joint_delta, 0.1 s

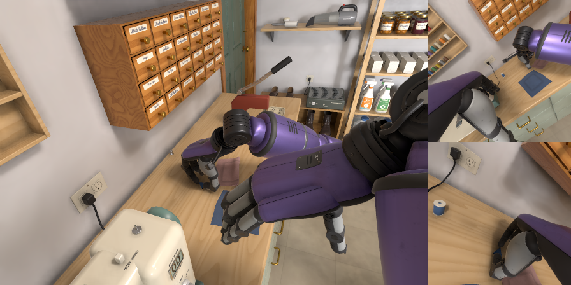R joints 132 17 -72 49 57 -89 45, 1142 -290 883, 3 0 -100, 95 -30 3, 11, tips 29 54 195, 31 107 197, 11 76 126, -17 71 112, -37 69 101. L joints 146 3 -57 70 69 -116 59, 806 -16 1104, 0 0 -100, -100 0 0, 168, tips 26 19 216, 37 -182 218, 7 -183 219, -22 -184 213, -49 -181 180. Torso joints 22. Camera 796 311 1538, 35 -75 -56, -93 -37 -8

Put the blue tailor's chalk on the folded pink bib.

R500500500500500500500489t500504499i500496500m500500494r500500495l501501496
